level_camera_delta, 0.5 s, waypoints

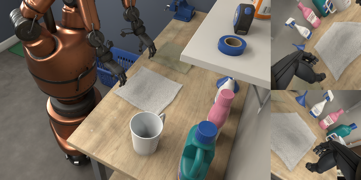R -73 717 764, -1 100 1, 81 1 -58, 39, tips 13 14 104, 18 65 105, 3 66 105, -10 67 102. L 60 720 966, -1 100 1, -81 -1 58, 39, tips 12 -14 104, 18 -65 105, 3 -66 105, -10 -66 102. Camera 1705, 1 72 70, 100 -1 0

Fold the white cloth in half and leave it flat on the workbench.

R504569523499501500501t500500500i500500500m500500500r500500500 L492568491500501500501t500500500i500500500m500500500r500500500
